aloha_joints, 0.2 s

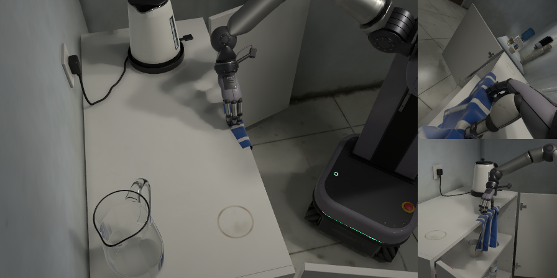R joints 161 52 -23 80 5 -55 -93, 446 -443 812, 1 1 -100, 74 68 2, 72, tips 12 -5 104, 17 80 106, 3 80 105, -10 75 102. Torso joints 586. Camera 1132 -78 1654, -52 -34 -78, -54 84 -1
[2.814, 0.900, -0.410, 1.392, 0.092, -0.953, -1.618, 0.90, 0.012, -0.005, 0.104, 0.017, 0.080, 0.106, 0.003, 0.080, 0.105, -0.010, 0.075, 0.102, 0.586]

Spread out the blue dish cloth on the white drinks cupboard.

[2.809, 0.905, -0.408, 1.390, 0.091, -0.952, -1.618, 0.88, 0.012, -0.003, 0.105, 0.017, 0.079, 0.106, 0.004, 0.080, 0.105, -0.010, 0.075, 0.102, 0.586]
